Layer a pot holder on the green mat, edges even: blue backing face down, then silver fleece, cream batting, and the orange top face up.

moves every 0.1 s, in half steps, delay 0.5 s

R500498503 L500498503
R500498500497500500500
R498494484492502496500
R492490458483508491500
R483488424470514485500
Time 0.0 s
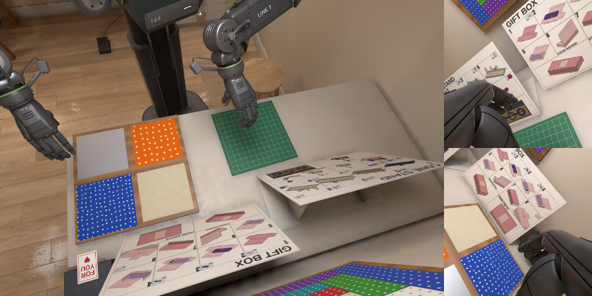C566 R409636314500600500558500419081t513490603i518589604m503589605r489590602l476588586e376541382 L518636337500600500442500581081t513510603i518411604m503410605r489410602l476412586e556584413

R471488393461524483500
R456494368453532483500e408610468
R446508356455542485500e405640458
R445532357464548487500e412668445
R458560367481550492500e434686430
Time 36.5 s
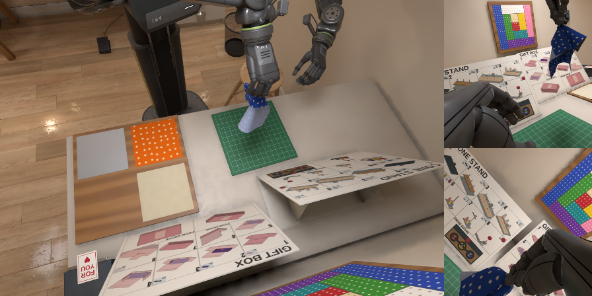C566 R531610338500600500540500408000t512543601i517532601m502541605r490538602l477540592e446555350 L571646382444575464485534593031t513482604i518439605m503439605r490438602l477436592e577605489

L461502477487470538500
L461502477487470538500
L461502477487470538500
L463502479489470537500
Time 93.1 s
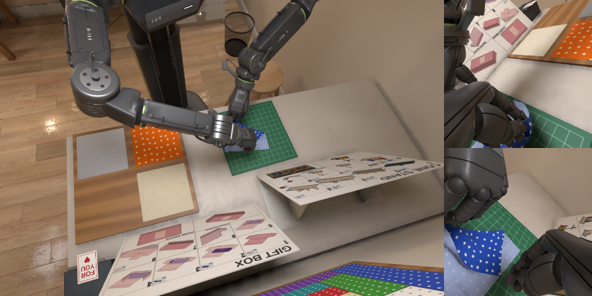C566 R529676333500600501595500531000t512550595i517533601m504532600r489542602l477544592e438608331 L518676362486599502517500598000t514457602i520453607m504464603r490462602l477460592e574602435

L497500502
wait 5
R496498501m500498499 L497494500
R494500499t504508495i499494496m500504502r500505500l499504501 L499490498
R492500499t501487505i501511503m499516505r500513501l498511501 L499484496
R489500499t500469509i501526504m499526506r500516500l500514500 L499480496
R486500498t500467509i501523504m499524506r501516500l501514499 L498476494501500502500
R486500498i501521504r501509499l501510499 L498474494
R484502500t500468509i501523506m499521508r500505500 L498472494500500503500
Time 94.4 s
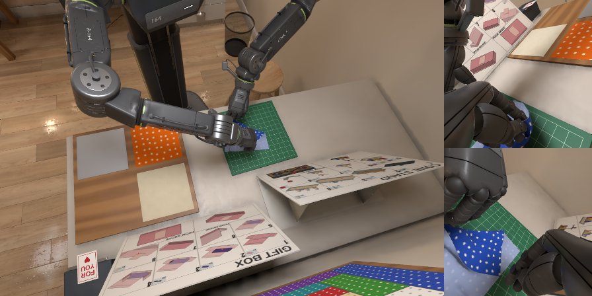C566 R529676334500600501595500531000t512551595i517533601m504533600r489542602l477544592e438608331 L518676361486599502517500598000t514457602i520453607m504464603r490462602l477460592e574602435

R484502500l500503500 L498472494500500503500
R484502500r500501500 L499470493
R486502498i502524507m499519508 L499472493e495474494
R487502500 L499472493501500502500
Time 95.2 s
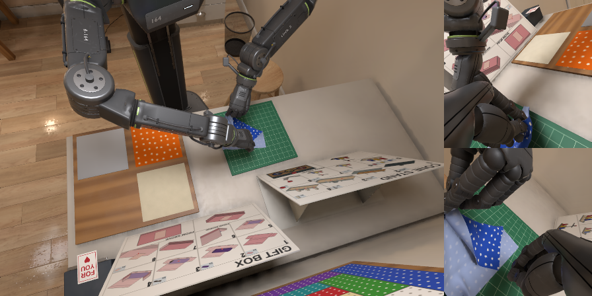C566 R526677333500600501595499531000t513548596i517537598m504538596r489562602l477564592e434608330 L518669359484599503517500599000t514457602i520453607m504464603r490462602l477460592e573597434

hold
L498496501
R498498501
hold
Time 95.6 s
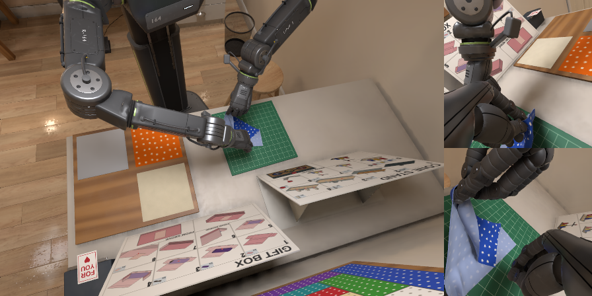C566 R524677332500600501595499531000t513548596i517537598m504539596r490563602l477564592e433608330 L518665358483599503517500599000t514457602i520453607m504464603r490462602l477460592e573593434

hold
hold
hold
hold
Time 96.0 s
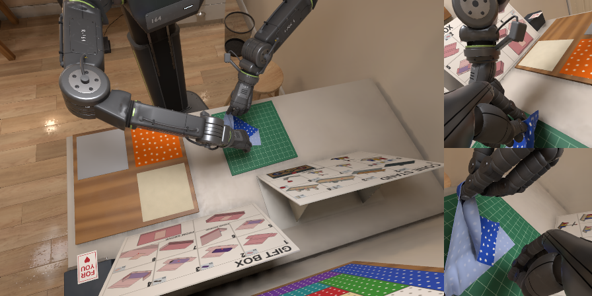C566 R523677332500600501595500531000t513547596i517538598m504539596r490563602l477564592e432608330 L518663357482598503517500599000t514457602i520453607m504464603r490462602l477460592e573592434

Rt500476509i501517508m499515510r500493500l500493500
Rt500471509i502522508m499520510r500498500l500498500
Rt500465508i502525507m499525509r500505500l500505500
Rt500460508i501530507m499530508r500512500l500513500
Rt500457508i501534508m499536509r500514500l500516499
Rt499450509i501544508m499539510r500517500l500515496
Rt503460504i500539503m500526503r500519500l500513495
Rt501478498m501517500r500513500l500509496
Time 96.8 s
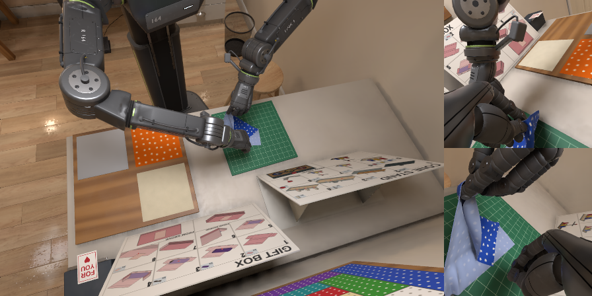C566 R523677332500600501595500531000t513547596i517537598m504539596r490559602l477561592e432608330 L518663357482598503517500599000t514457602i520453607m504464603r490462602l477460592e573592434

Ri499510498r500508499l500506497
hold
hold
Rr500501500
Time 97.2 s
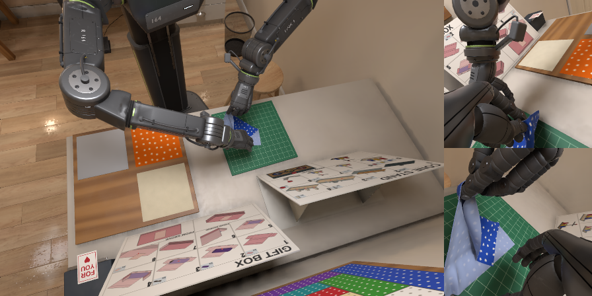C566 R523677332500600501595500531058t512505606i518574606m503576606r490578603l477580590e432608330 L518663357482598503517500599000t514457602i520453607m504464603r490462602l477460592e573592434

hold
hold
hold
hold
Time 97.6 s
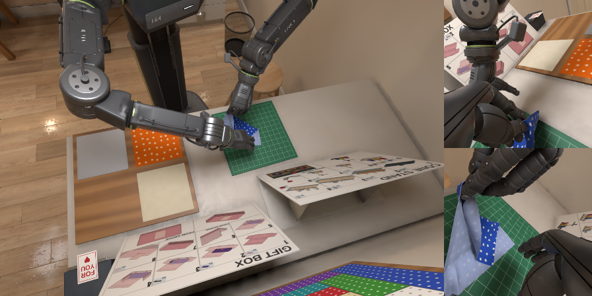C566 R523677332500600501595500531081t513490603i517589604m504589605r490590602l476588586e432608330 L518663357482598503517500599000t514457602i520453607m504464603r490462602l477460592e573592434

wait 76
R489498499502506499500t500510501i500493501m500495500r500495500l500497502
R479494493505514496500t500515501i500487501m500489500r500489500l500492504
R468492489508520494500t500515501i500486501m500488500r500488500l500491504
R464490487509524493500t500513500i500489500m500488500r500488500l500491504e457492494
R462492487512528493500t500513500i500489500m500488500r500488500l500492502
R459492487514530492500t500512500i500489500m500488500r500488500l501489501
R459492487515532490500t500506500i500490500m500488500r500488500l501487500
R456490487515534490500t500503500i500495500m500495500r500495500l500495500e445486498
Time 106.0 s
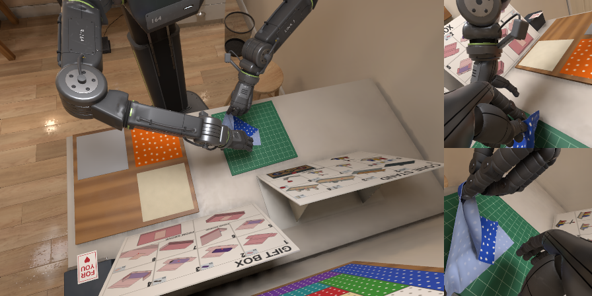C566 R522677331501600502596498528067t513501604i517579605m504582605r490582602l476582589e431608329 L518664357482598503517500599000t514456602i520453607m504464603r490462602l477460592e573592434

R456490487517536489500t500499500i500499500m500498500r500495500l500495500
R454490488517538489500t500504499i500497499
R457494491518540488500t500501500i500499500m500497500r500498500l500498500
R458494492518542488500t500502500i500498500m500499500l500499500
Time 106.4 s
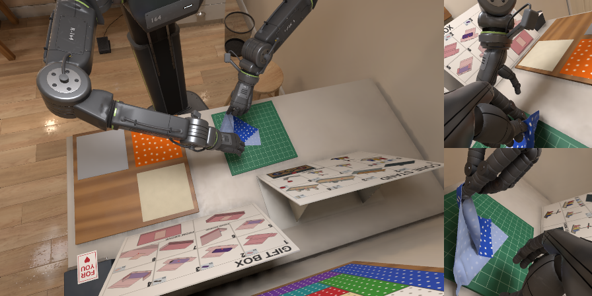C566 R516676329506600508599493513038t513516604i517565606m504567605r490567602l477569592e423606328 L518663357482598503517500599000t514456602i520453607m504464603r490462602l477460592e573592434

R462496497518542488500t500507499i500496499m500497499e451494506
R466496502520542487500t500501500i501500500m500499500
R468496508521542488500t500499500i500501500
R472496510521544488500
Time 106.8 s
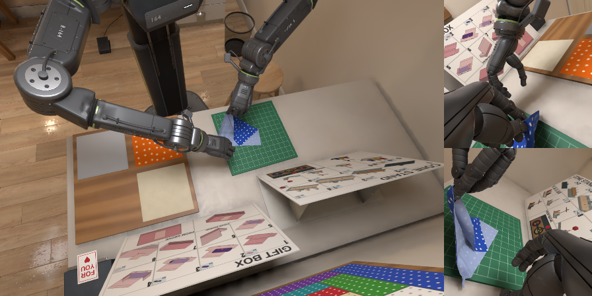C566 R510674327514598514599487492031t513518604i517560605m504563605r490561602l477563592e414604328 L518663357482598503517500599000t514456602i520453607m504464603r490462602l477460592e573592434

R476498512520546487500i500501500
R480500511520546487500
R484500512519548485500
R486502514519546485500
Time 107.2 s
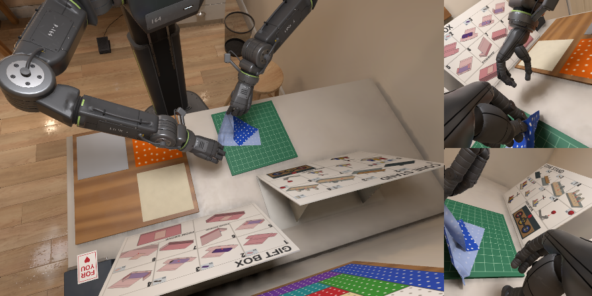C566 R504674326525595520593482469026t513521604i518559605m504560605r490561602l477562592e406602329 L518664357482598503517500599000t514456602i520453607m504464603r490462602l477460592e573592434

R488502517519546485500
R491504517520546487500
R493504521520544487500
R496506521520544487500
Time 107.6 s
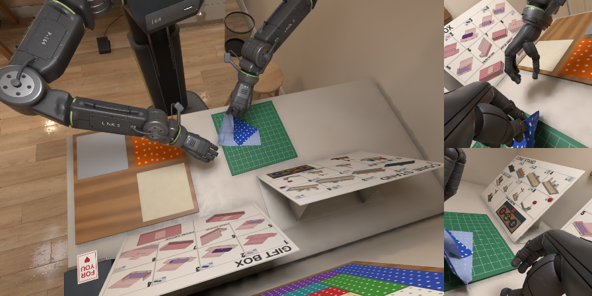C566 R501674328536591523582481445029t513519604i518560605m504560605r490561602l477562592e396613332 L518663357483598503517500599000t514456602i520453607m504464603r490462602l477460592e573592434

R499506524518542488500
R500508526517542486500
R501506527516540488500
R504508527516538488500
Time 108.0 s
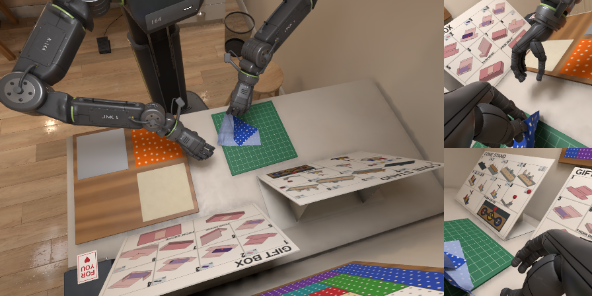C566 R499674330548585522564483425029t513519604i518560605m504560605r490561602l477562592e390623336 L518663357482598503517500599000t514456602i520453607m504464603r490462602l477460592e573593434

R507506528514536489500e518538513
R508508527515534490500
R510506525514532492500
R510508525514530492500
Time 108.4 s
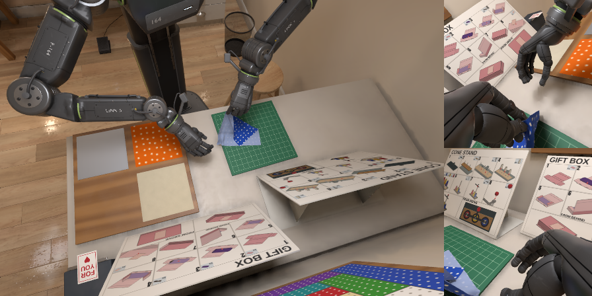C566 R499675333558579518544488411029t513519604i518560605m504560605r490561602l477562592e389630340 L518663357482598503517500599000t514456602i520453607m504464603r490462602l477460592e573593434

R510506525511526491500
R510506522509522493500
R507504518506516495500
hold
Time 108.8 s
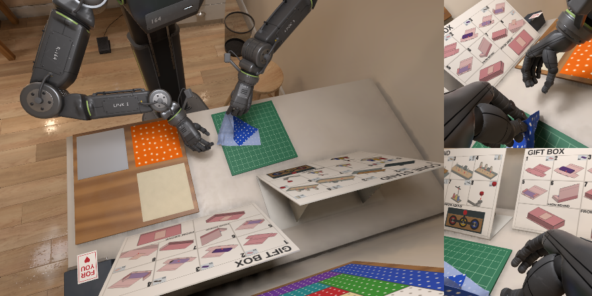C566 R501676337566575512525493404029t513519604i518560605m504560605r490561602l477562592e391637342 L518663357482598503517500599000t514456602i520453607m504464603r490462602l477460592e573592434

hold
hold
hold
hold
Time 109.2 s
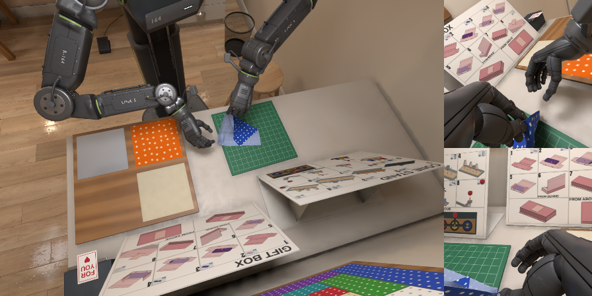C566 R502677340570571507511499401029t513519604i518560605m504560605r490561602l477562592e395643344 L518664357482598503517500599000t514456602i520453607m504464603r490462602l477460592e573592434

hold
hold
hold
hold
hold
hold
hold
hold
hold
hold
hold
hold
hold
hold
hold
hold
hold
hold
hold
hold
hold
hold
hold
Lm501510494
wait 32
R504502502
R508506504
R511512504
R512514506
R514516504
R514518504
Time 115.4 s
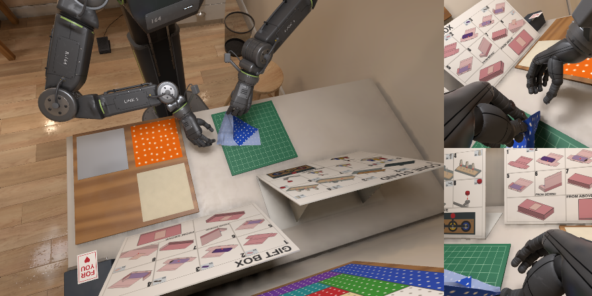C566 R503677341571570506509500400029t513519604i518560605m504560605r490561602l477562592e396644345 L518663357482598503517500599000t514456602i520453607m504464604r490462602l477460592e573592434

R517518505
R517520505
R515518506
R515516506
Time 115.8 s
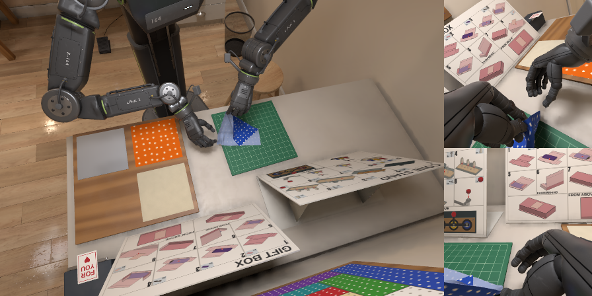C566 R504679341571570506509500400029t513519604i518560605m504560605r490561602l477562592e398646345 L518663357482598503517500599000t514456602i520453607m504464604r490462602l477460592e573592434

R512514506
R509512505
R507508505
hold
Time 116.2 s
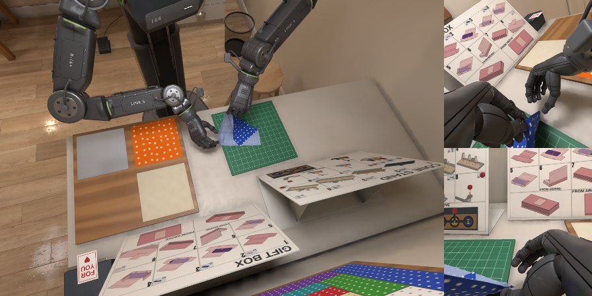C566 R507682341571570506509500400029t513519604i518560605m504560605r490561602l477562592e400648346 L518663357483598503517500599000t514456602i520453607m504465604r490462602l477460592e573592434

hold
hold
hold
hold
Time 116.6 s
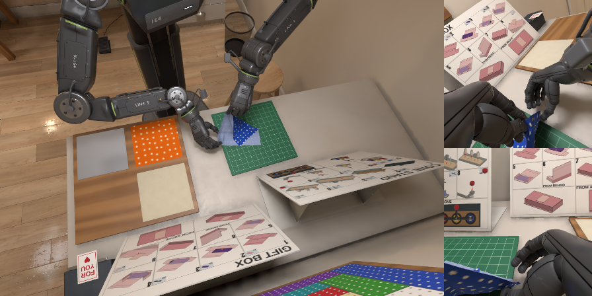C566 R509685342571570506509500400029t513519604i518560605m504560605r490561602l477562592e402650347 L518663357482598503517500599000t514456602i520453607m504465604r490462602l477460592e573592434

hold
hold
hold
hold
hold
hold
hold
hold
Li494532482
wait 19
Rt500503500i500497500m500496500r500496500l500496500
Rt500504500i500496500m500495500r500495500l500495500
Ri500496500m500495500r500495500l500495500
Rt500503500i500496500m499495500r500495500l500495500
Rt500503500i500496500m499495500r500495500l500495500
Rt500503500i500496500m500495500r500495500l500495500
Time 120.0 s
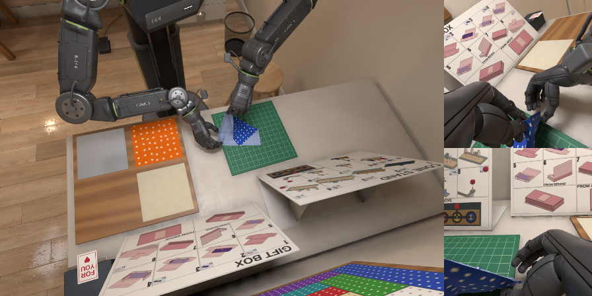C566 R510685342571570506509500400029t513519604i518560605m504560605r490561602l477562592e403650348 L518663357482598503517500599000t514456602i520453607m504465604r490462602l477460592e573592434

Rt500503500i500496500m500494500r500495500l500495500
Rt500503500i500496500m500494500r500495500l500495500
Rt500504500i500495500m500494500r500495500l500495500
Rt500504500i500495500m500494499r500495500l500495500
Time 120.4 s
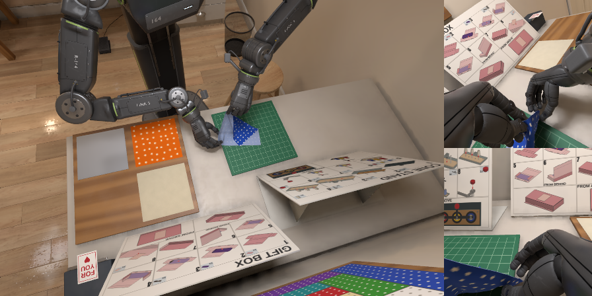C566 R510685342571570506509500400019t513523604i518555605m503554605r490554602l477556592e403650348 L518663357482598503517500599000t514456602i520453607m504465604r490462602l477460592e573592434

Rt500504500i500495500m500494499r500495500l500495500
Rt500504500i500495500m500495500r500495500l500495500
Rt500504500i500495499m500496500r500494500l500495500
Rt500504500i500495499l500496500
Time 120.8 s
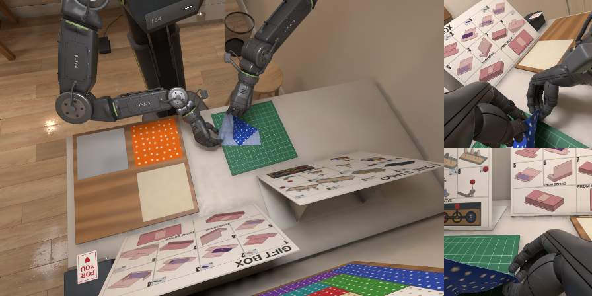C566 R510685342571570506509500400009t513527604i518550605m503547606r490548602l477549592e403650348 L518663357482598503517500599000t514456602i520453607m504465604r490462602l477460592e573592434

Rt500505500i500495499
Rt500506500
Rt500507500
Rt500506499i499497499m500498500
